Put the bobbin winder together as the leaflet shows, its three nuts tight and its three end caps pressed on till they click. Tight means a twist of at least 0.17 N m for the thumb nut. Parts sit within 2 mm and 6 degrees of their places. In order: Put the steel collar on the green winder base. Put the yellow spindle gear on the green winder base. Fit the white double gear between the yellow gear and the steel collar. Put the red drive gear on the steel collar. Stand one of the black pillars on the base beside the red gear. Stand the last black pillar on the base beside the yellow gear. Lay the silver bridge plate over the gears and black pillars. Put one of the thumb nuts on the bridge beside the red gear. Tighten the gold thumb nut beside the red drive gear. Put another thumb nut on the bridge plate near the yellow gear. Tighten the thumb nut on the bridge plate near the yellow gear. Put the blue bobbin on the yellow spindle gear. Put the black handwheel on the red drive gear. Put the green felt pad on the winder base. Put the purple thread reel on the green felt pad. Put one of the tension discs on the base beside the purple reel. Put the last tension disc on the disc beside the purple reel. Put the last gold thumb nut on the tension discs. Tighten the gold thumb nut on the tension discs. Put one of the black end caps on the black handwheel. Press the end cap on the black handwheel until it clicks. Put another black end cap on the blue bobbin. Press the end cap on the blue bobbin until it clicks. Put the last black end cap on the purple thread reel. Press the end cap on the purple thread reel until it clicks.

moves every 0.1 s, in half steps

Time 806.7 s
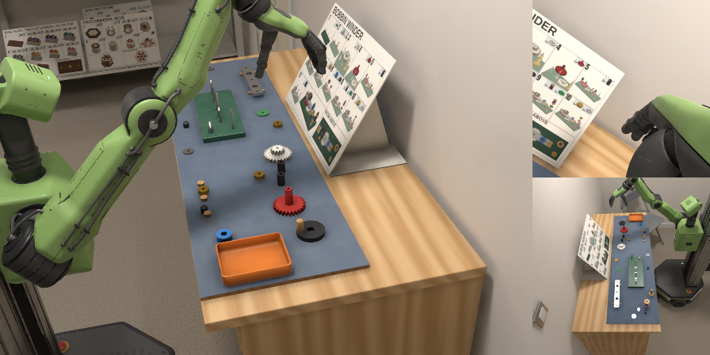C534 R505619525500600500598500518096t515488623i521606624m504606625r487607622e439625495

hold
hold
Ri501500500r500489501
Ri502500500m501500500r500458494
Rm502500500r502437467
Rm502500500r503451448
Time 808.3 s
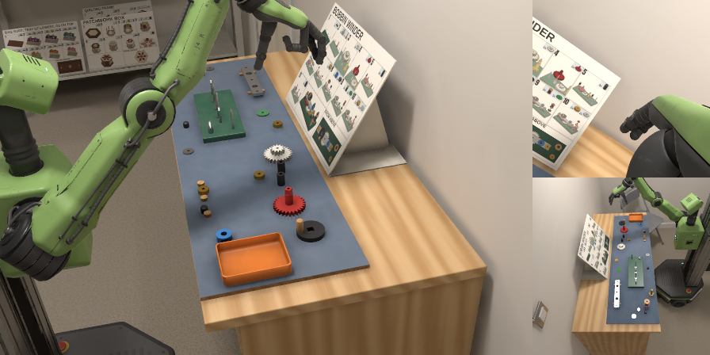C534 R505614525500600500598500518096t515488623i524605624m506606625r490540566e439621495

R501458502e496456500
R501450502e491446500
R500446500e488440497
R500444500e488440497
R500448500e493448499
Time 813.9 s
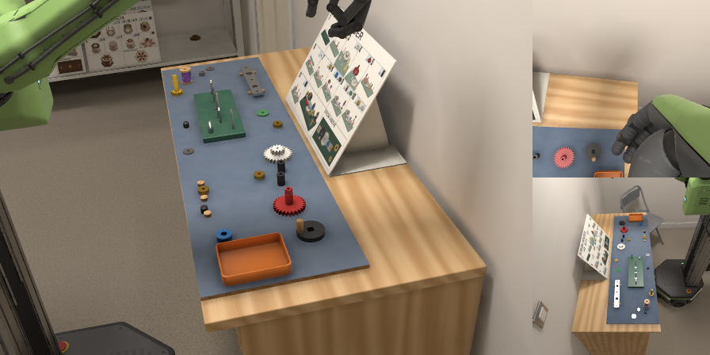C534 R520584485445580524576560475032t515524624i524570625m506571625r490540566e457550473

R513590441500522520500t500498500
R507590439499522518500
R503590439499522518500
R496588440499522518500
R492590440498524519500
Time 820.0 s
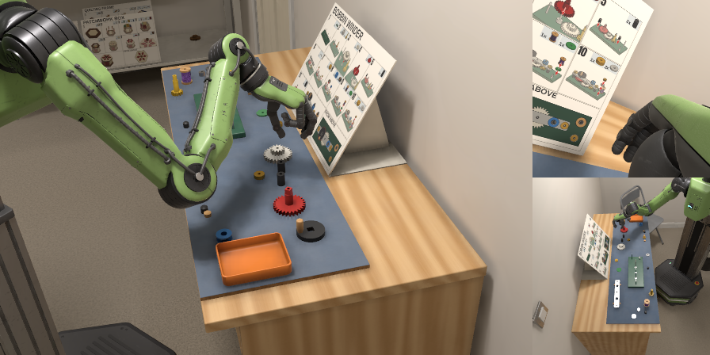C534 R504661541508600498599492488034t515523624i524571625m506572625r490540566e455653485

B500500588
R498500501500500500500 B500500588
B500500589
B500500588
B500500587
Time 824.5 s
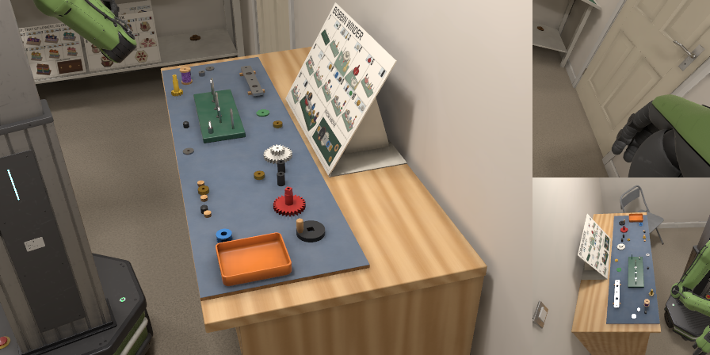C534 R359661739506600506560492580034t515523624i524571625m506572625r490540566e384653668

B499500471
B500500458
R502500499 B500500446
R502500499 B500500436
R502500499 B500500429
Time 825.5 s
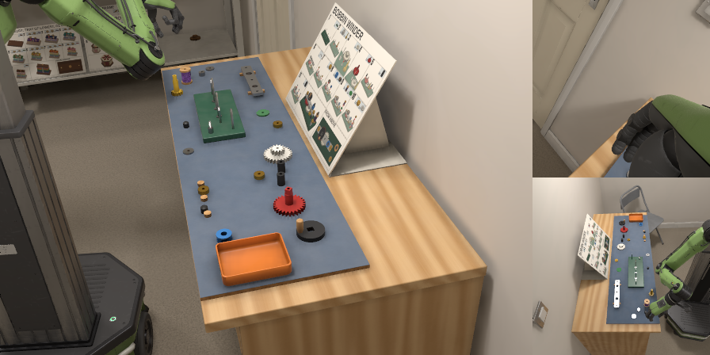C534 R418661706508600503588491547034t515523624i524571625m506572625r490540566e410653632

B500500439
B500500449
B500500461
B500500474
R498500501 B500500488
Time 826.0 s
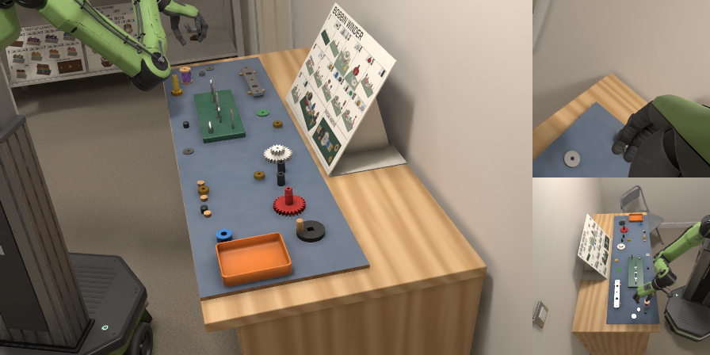C534 R436661687508600502595491531034t515523624i524571625m506572625r490540566e415653615

hold
R499498503
hold
R500500500
hold
hold
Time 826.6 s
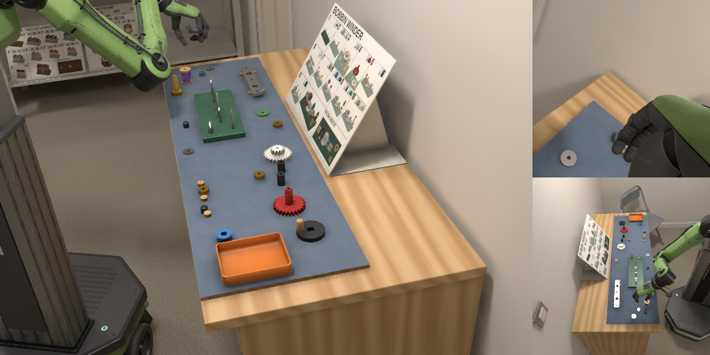C534 R436661687508600502595492531034t515523624i524571625m506572625r490540566e415653615

R503516503500506504500
R507536506498512510500
R510556511497512512500
R513570514498510510500
R512570512499502507500
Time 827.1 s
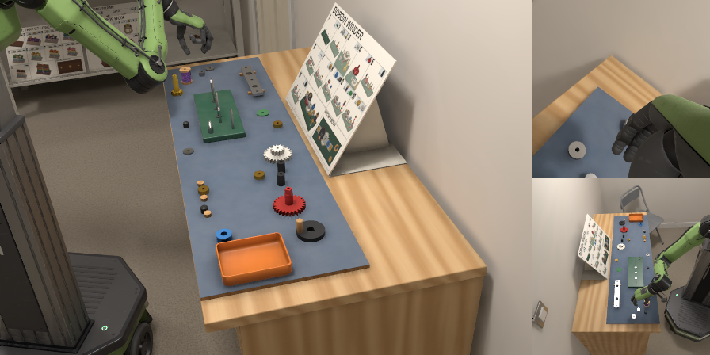C534 R438672689501600500597499523034t515523624i524571625m506572625r490540566e412656616

R508560507501492502500
R504546505502490499500
R501532502502492499500
R501516502500496500500
hold
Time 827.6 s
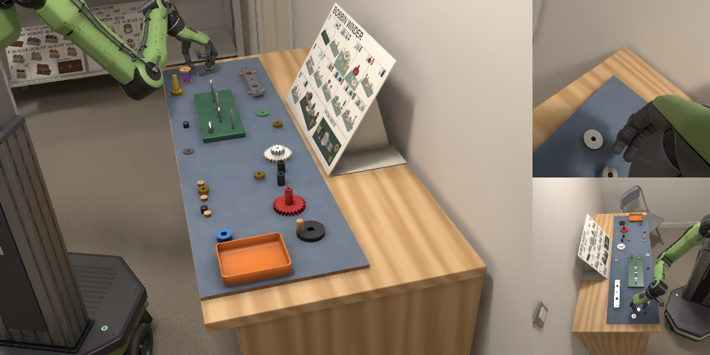C534 R439683690500600500596500529034t515523624i524571625m506572625r490540566e410658612

R500500500
hold
hold
R502506499
R504516498
R502520499500498500500
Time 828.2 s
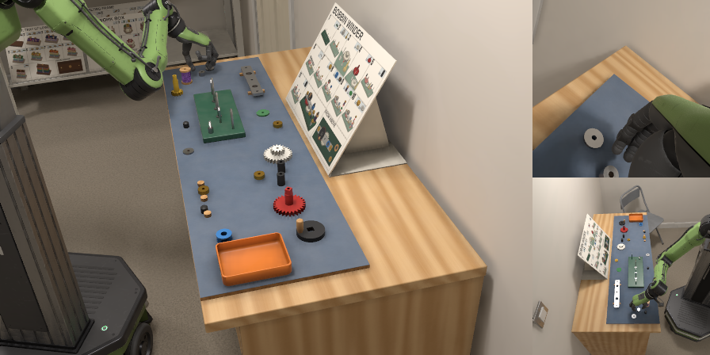C534 R439684690500600500596500529034t515523624i524571625m506572625r490540566e410658611

R499520498500496500500
R500514500
R500510500500498500500
R500506500500498500500
hold
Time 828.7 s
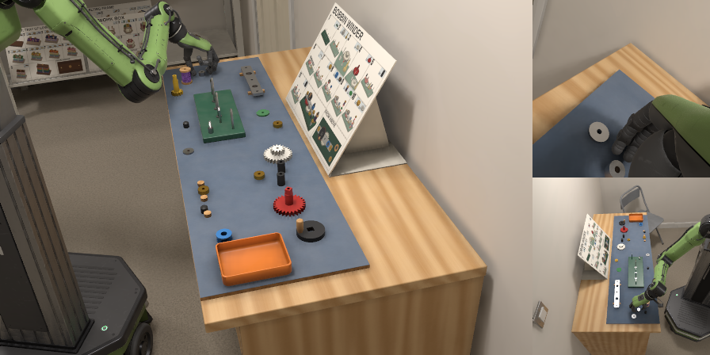C534 R439688690500600500595500531034t515523624i524571625m506572625r490540566e409659610

hold
hold
Rt500505500i500496500m500495500
hold
Ri500496500m500495500
Rt500504500i500496500m500495500
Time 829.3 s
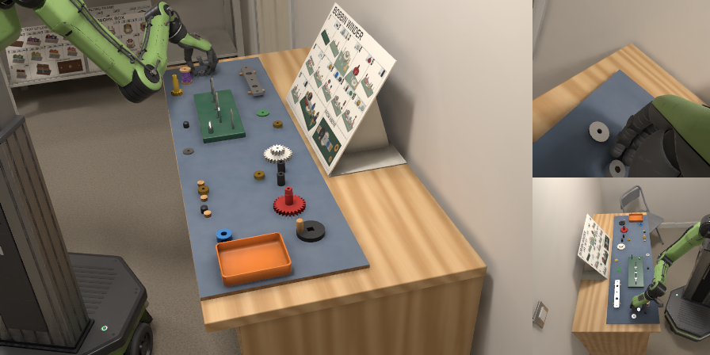C534 R439688690500600500595500531024t515527624i524567625m506566625r490540566e409659610

Ri500496500m500495500
Rt500503500i500496500m500495500
Rt500503500i500496500m500495500
Rt500504500i500496500m500495500
Rt500499500i500495500m501500500
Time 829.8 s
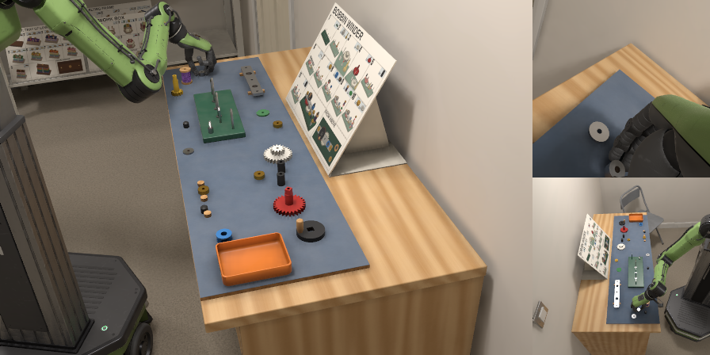C534 R439688690500600500595500531014t515531625i524561625m506560626r490540566e409659610

Rt500501500i500499500m500499499
Rt500507498i499498499m500496498r500500499
Rt501512497i499497499m499494498r500500497
R498496501t501510498m500495499
R498486501500502500500t501510497i499496498m500495498r500500497
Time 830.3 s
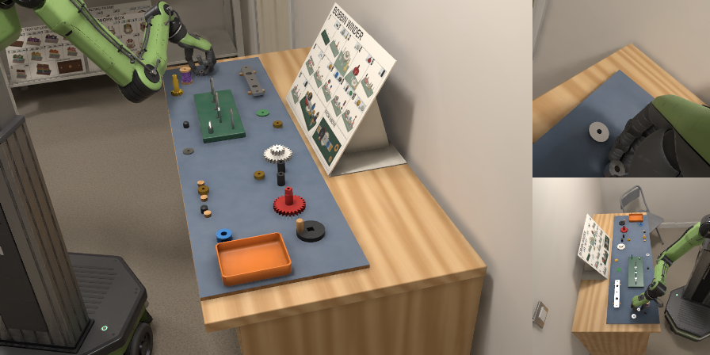C534 R439687690500600500595500531012t516532624i524561626m506559626r490540563e409659610

R495474503i499495498r500500497
R488464503
R474454510500494500500r500500497
R455446517500484500500
R441442521500474500500t500510497r500501497
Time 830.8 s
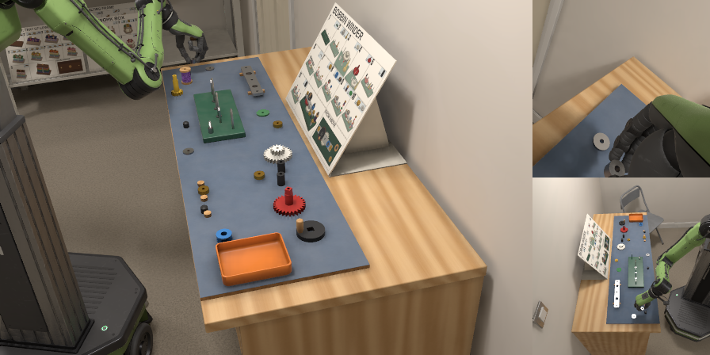C534 R432676692500600500593500537012t516532624i523560625m506559625r490541559e409658614

R433444522500468500500
R429448524500464500500t500511497m500495498r500501498
R428448525500464500500i499494499m500494498r500501498
R436454523500468500500t501512496i499494498r500501499
R449464519500474500500m499494497r500501499
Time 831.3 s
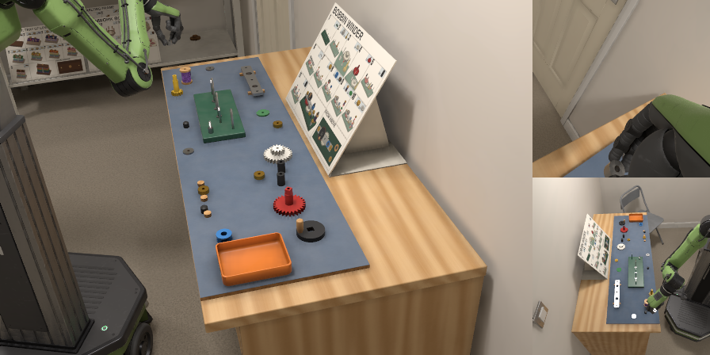C534 R415663698500600500577499564012t515533624i524560625m506559626r490542556e401661623

R468478512500484500500
R485492505
hold
Rt500508498i499494498m501497499
hold
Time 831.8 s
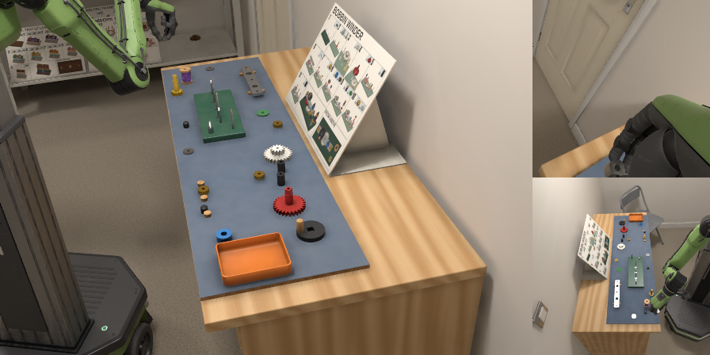C534 R412661699500600500574500567011t515533624i524561625m506558625r490543555e398661626

B500500496
B500500486
B500500471
R501498497 B500500456
B500500443
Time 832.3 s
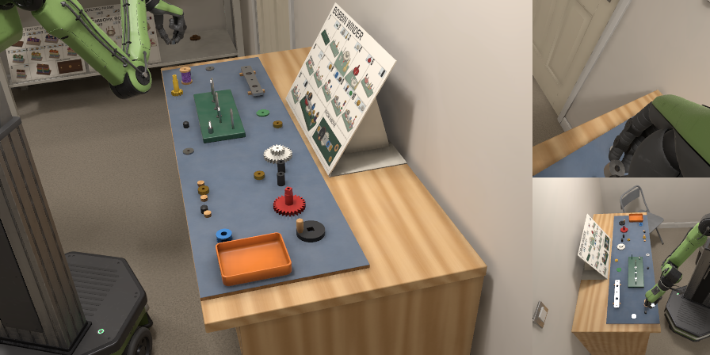C534 R422661689500600500580500560012t515533624i524560625m506558625r490543555e401661620

R501500497 B500500433
B500500427
Rt502510497 B500500426
R500498500m499496498 B500500427
B500500432
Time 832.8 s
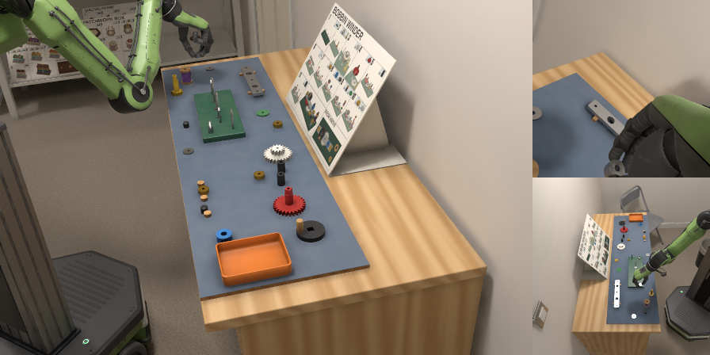C534 R444661658500600500593500537011t516533624i524560625m506558625r490543555e405661597

B500500440
Rt501508498m500497499 B500500451
B500500464
R499500503 B500500480
hold
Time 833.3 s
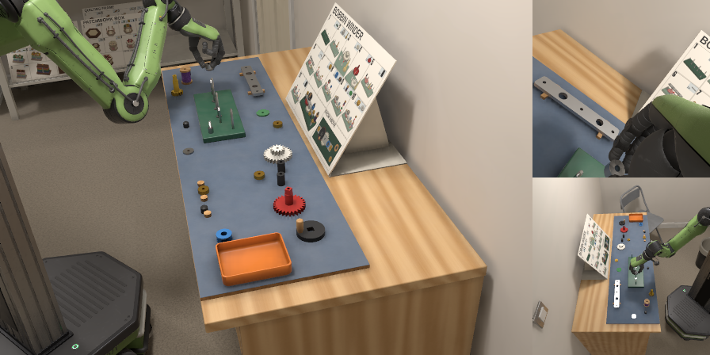C534 R452661640500600500597500524011t516533624i524560625m506558625r490543555e405661583

hold
hold
hold
hold
R503500488501506497500
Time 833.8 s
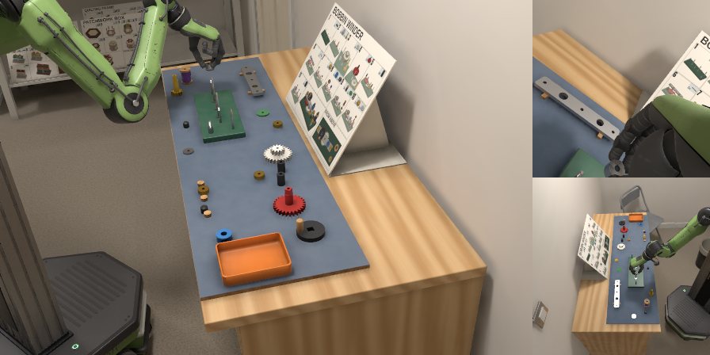C534 R452661640500600500597499523011t516533624i524560625m506558625r490543555e405661583

R504502476503510497500
R506506471503514497500
R505512473502512499500
R505514482500508500500
R501514493
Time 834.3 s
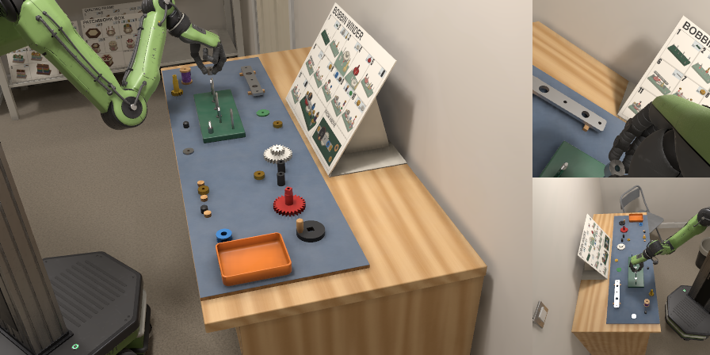C534 R453664634503600502599497514011t516533624i524560625m506558625r490543555e405661576

hold
R500502500
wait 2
R502502499498498501500
R502504499497498499500
R502506499497496499500
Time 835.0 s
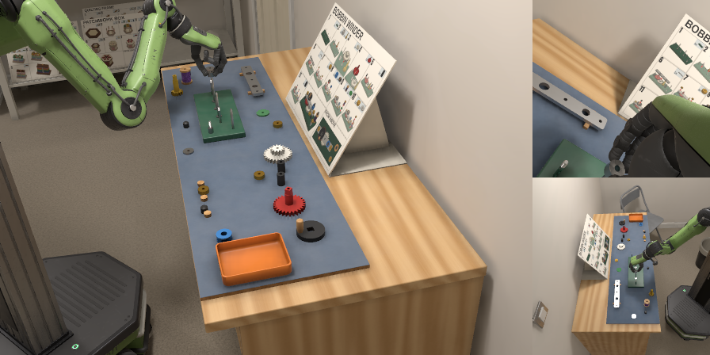C534 R453665634503600501599497515011t516533624i524560625m506558625r490543555e405661575

R499510498
R498512501
R498512501
R501510502500498500500m501498499
R500512500
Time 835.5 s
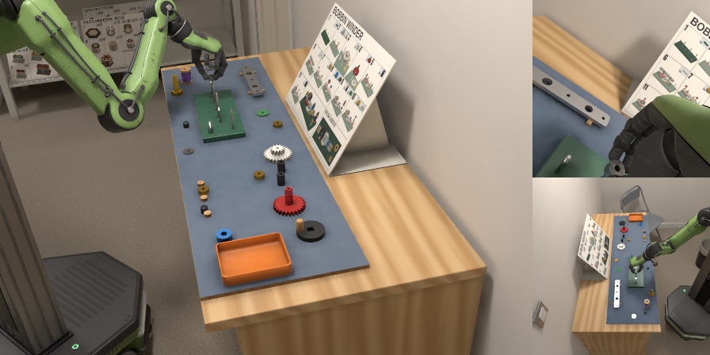C534 R453668634503600500599498517011t516533624i524560625m506558625r490543555e403662574

R498512501
R498512501500498500500
R500512500
R500512500
R500510500
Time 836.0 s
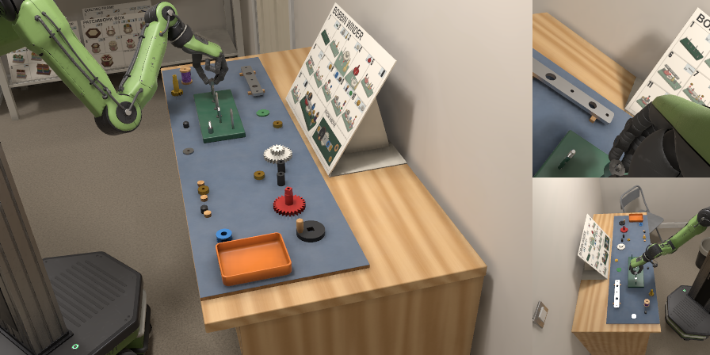C534 R453671634502600500598498518012t516533624i524560625m507558625r490543555e402663572

R500510500500498500500
R498512501
R498512501500498500500
R500512500
R500512500500498500500
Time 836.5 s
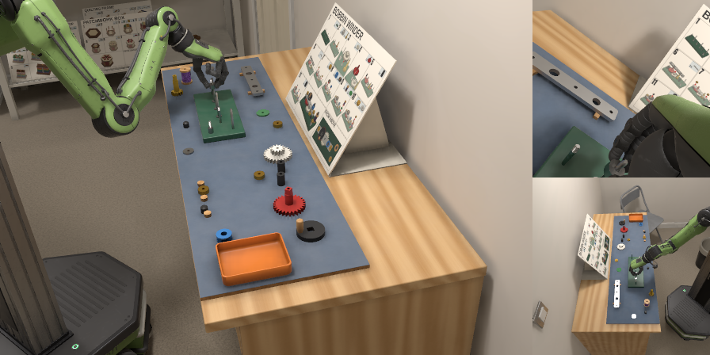C534 R453674634502600500598498520012t516533624i524560625m507558625r490543555e400663571

R500510500
R500510500500498500500
R500512500
R498512501500498500500
R498512501
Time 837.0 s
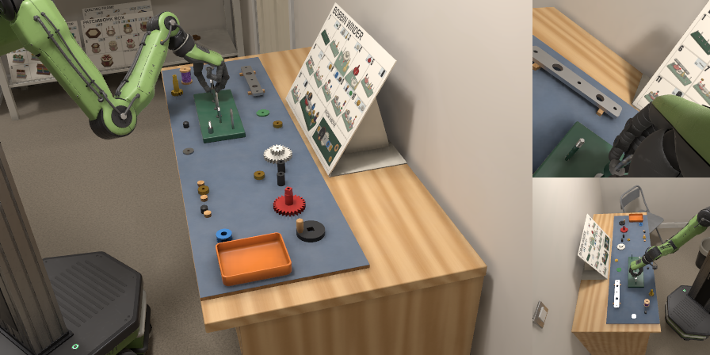C534 R453677634502600500598498521012t516533624i524560625m507558625r490543555e399664570

R500512500500498500500
R500510500
R501510502502498499500
R500512500
R500512500500498500500
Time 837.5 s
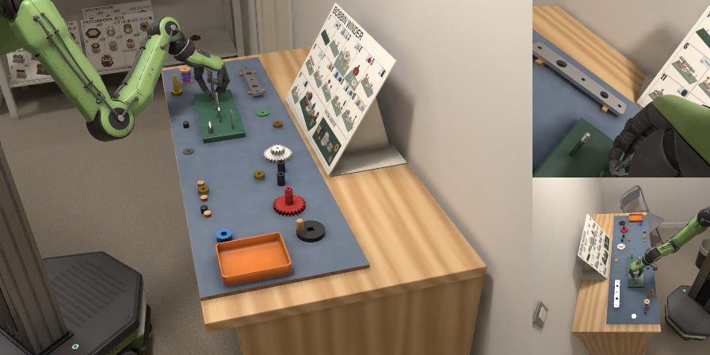C534 R453680634503600500597497523012t516533624i524560625m507558625r490543555e398665568

R500512500
R498512501500498500500
R498512501500498500500
R500510500500498500500
R500508500500498500500
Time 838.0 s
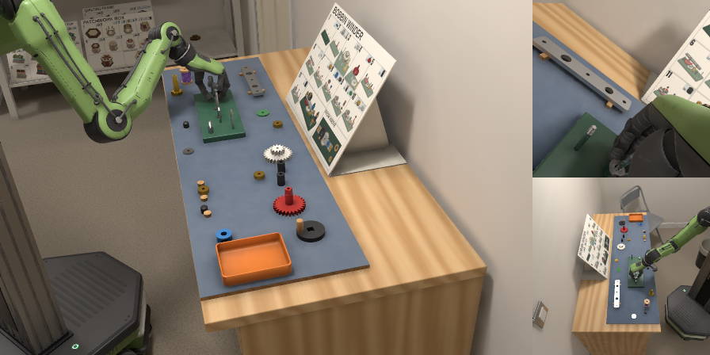C534 R453683634502600500597498524012t516533624i524560625m507558625r490543555e396665567

R500506500
R500502500
Rt501510497i498493498m500497500
Rt501511497
Rt501508498i499495498m500498499
Rt500502499i500499499m500500499
R500500500t500499500i500501500m500501499
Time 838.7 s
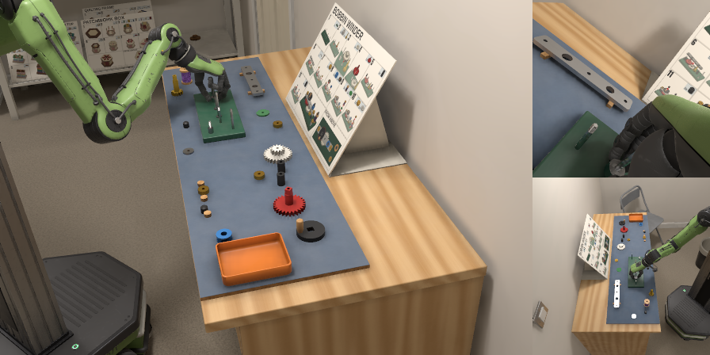C534 R453684634502600500597498525013t515532624i524561625m506559625r490543555e396665567

Rt500497500i500502500m500503500
R500494500t500496500i500503500m500504500
R500482500500504500500t500495500i500504500m500507500r500500501
R500462500500508500500t500497500i500504500m500506500r500499505
R501440502500510500500
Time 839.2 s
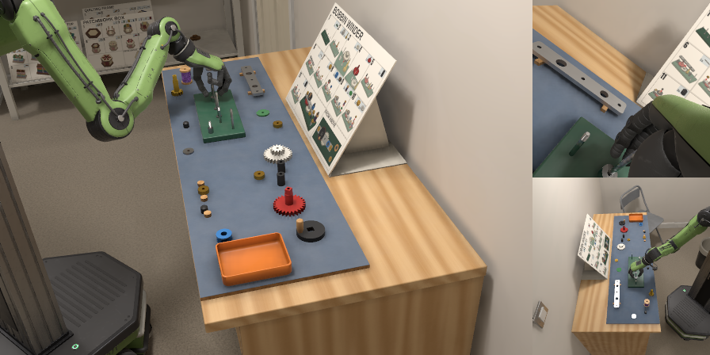C534 R453678634502600500598498521024t515527624i524566625m506567625r490542559e398664568

R497428503498508501500r500499505
R483424515499500503500r500499505
R470434525499490503500r500499505
R463460530499480503500
R463486530498476501500
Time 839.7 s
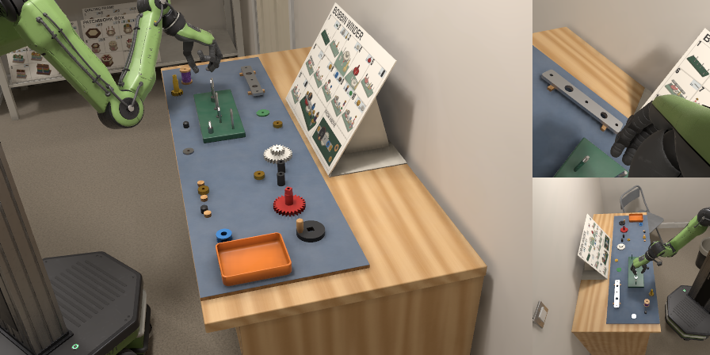C534 R447663639501600500596499528025t515527624i524567625m506567625r490541565e402663580

R463496530500476500500
R463496530500476500500
R462498533501474502500
R461500536501474502500
R461502534500474500500
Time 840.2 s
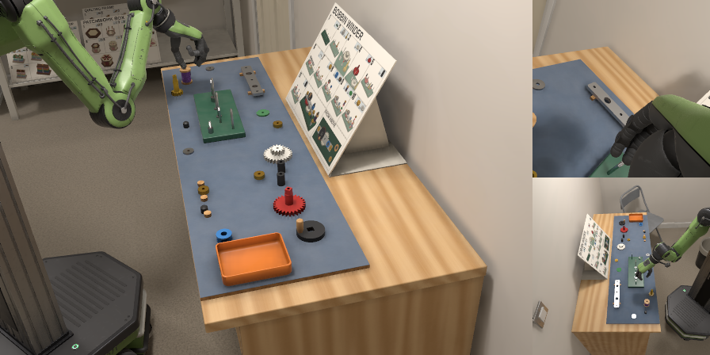C534 R437663647500600500587500549025t515527624i524567625m506567625r490541566e395666588

R461502531500474500500
R463504530500476500500
R464506532501476502500
R462506533499476503500
R463510530500476500500
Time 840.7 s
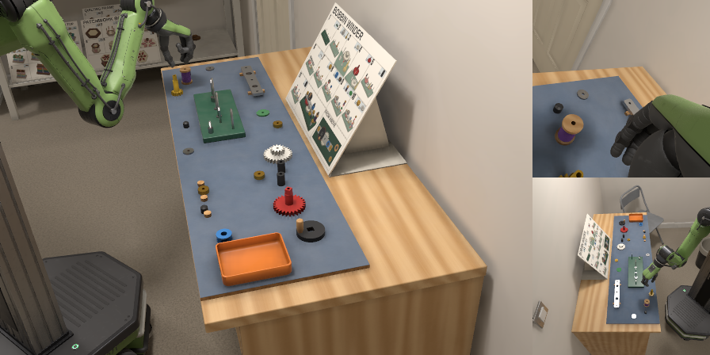C534 R428664655500600500573500568025t515527624i524567625m506567625r490541566e385669595

R468522526500478500500
R474534521500484500500
R485534511500492500500
R493526503
R498514501500500500500
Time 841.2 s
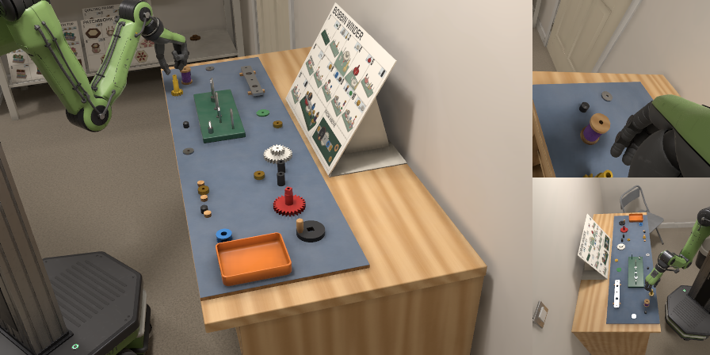C534 R423671658500600500566500575025t515527624i524567625m506567625r490541566e377671595

hold
hold
R500512500t500497500i500503500m500503500
R500526500
R500540500502500499500
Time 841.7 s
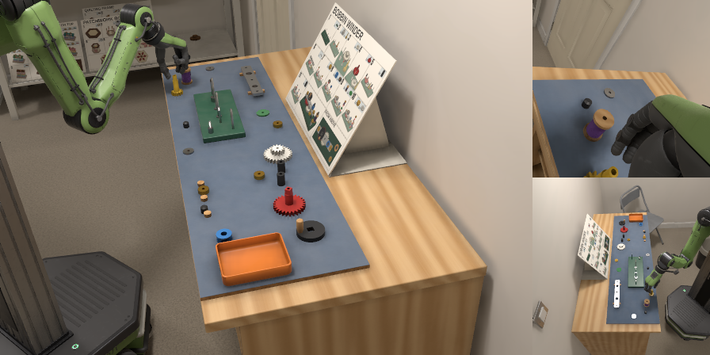C534 R424675658500600500566500575030t515524624i524570625m506570625r490541566e376671594

R500548500
R500544500
R500532500
R500522500
R500516500
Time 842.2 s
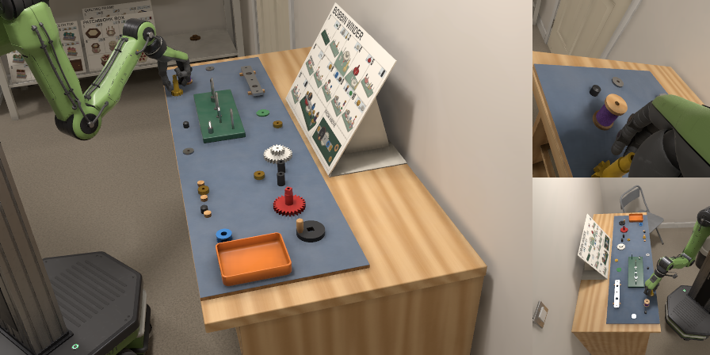C534 R424684658500600500566500575031t515524624i524570625m506570625r490541566e371673589

hold
R500502500
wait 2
Rt500504500i500496500m500496500
hold
Ri500496500m500496500
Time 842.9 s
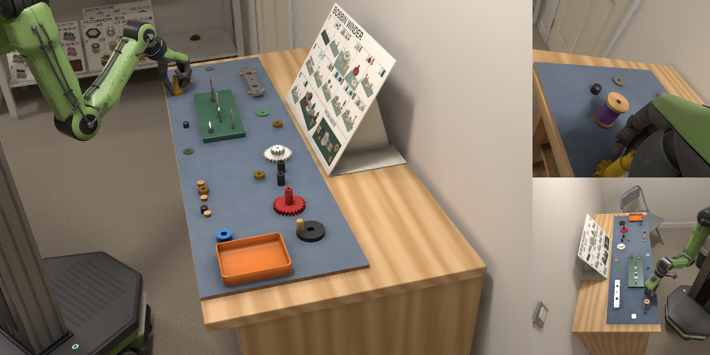C534 R424685658500600500566499575024t515527624i524566625m506567625r490541566e371673588

Rt500503500i500496500m500496500
Rt500503500i500496500m500496500
Ri500496500m500496500
Rt500503500i500496500m500496500
Rt500503500i500496500m500496500
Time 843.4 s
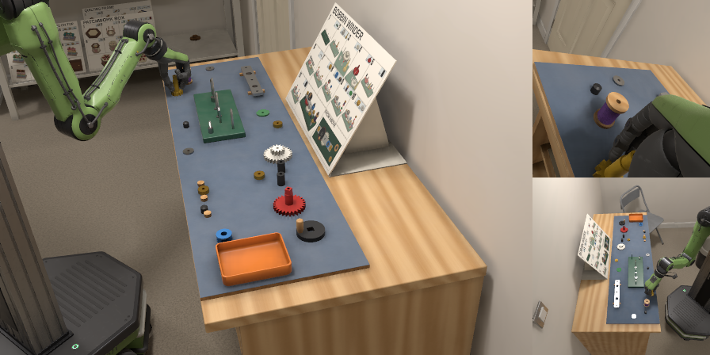C534 R424685658500600500566499575014t515531624i524560625m506561625r490541566e371673588

Rt500503500i500496500m500496500
Rt500503500i500496500m500495500
Rt500501500m500495500
Rt500499500i499501500m500495500
Rt500505499i499498499m500499499
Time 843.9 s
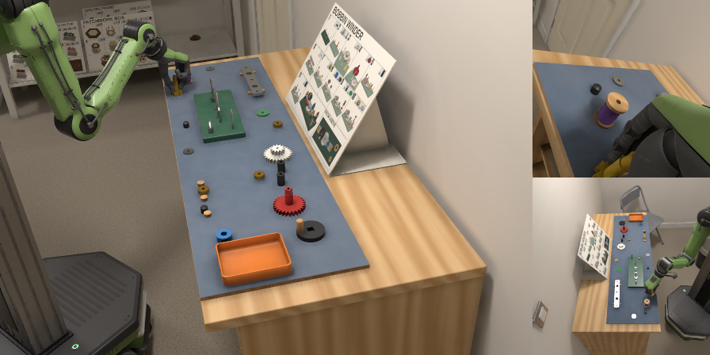C534 R424685658500600500566499575010t515531624i524558625m507555626r490541566e371673588

Rt501511497i499496498m499498498r500500497
Rt501512497i499495499
Ri499494498m500497498r500500497
R500496500m500496498r500500497
R500488500t501508498
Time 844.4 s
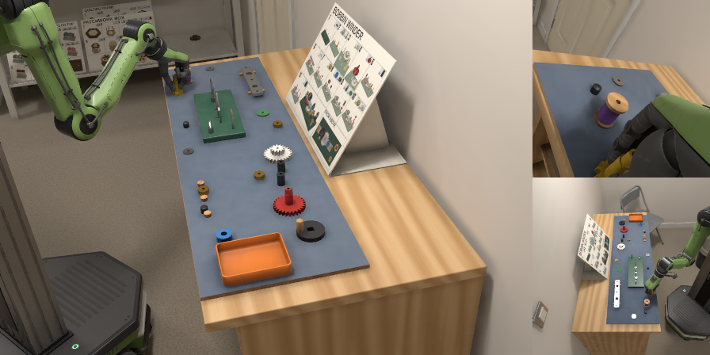C534 R424684658500600500566500575007t515534624i524557625m506555625r490541561e371673588

R504476498500502500500r500500497
R512466497500506500500
R524454489500512500500m500497499r500501497
R542444481498522501500
R556442474498530501500
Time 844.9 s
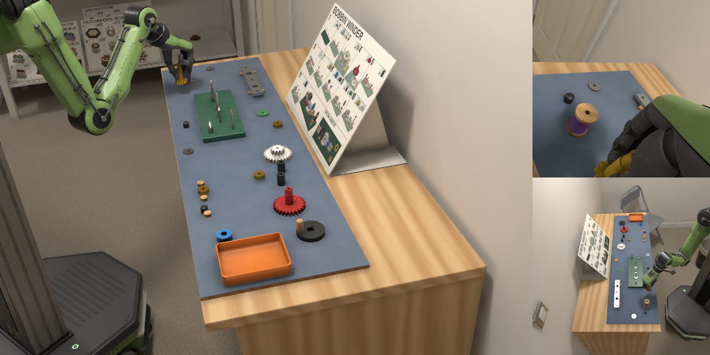C534 R430673656500600500575500566007t515534624i524557625m506555625r490542557e380671591

R564444471500534500500t502509497r500501498
R564446468500536500500
R564446468500536500500
R557454471500532500500
R546464476499524498500
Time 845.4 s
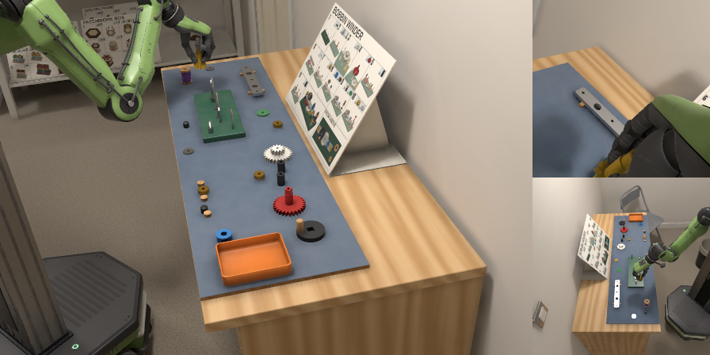C534 R446660648500600500591500540007t515534624i524557625m506555625r490543556e399664591

R530478484499516498500
R515488493
R504496498
hold
hold
B500500495
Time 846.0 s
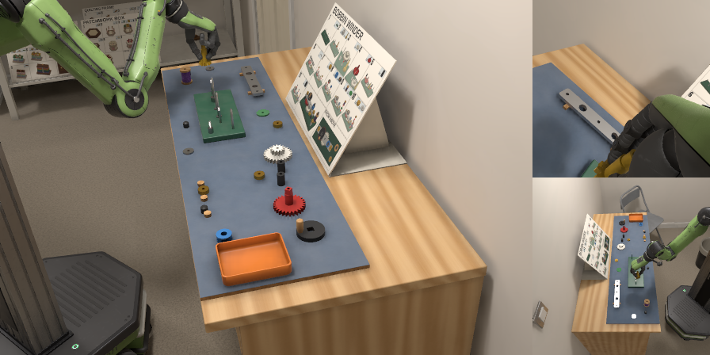C534 R449658647501600500593499536007t515534624i524557625m506555625r490543556e403661591

B500500481
B500500462
R501500497 B500500448
B500500443
R499500498 B500500448
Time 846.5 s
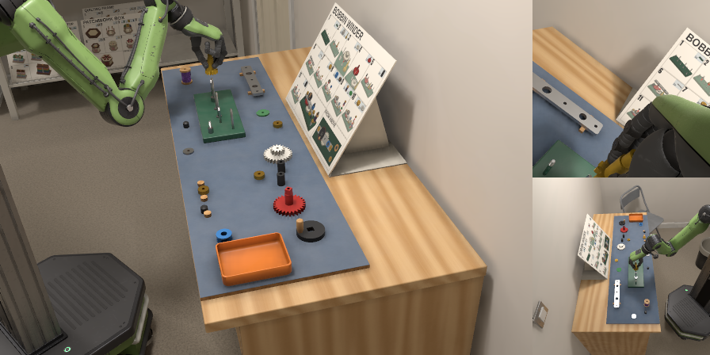C534 R455658628501600500597499523007t515534624i524557625m506555625r490543556e402661578

B500500461
B500500480
R499500503
R500500504
hold
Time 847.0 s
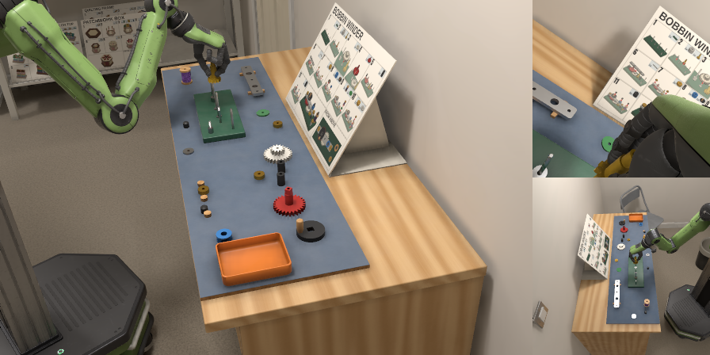C534 R457658618501600500599499516007t515534624i524557625m506555625r490543556e401661572

hold
hold
R500500485501508497500
R502502471504514494500
R501506464503518497500
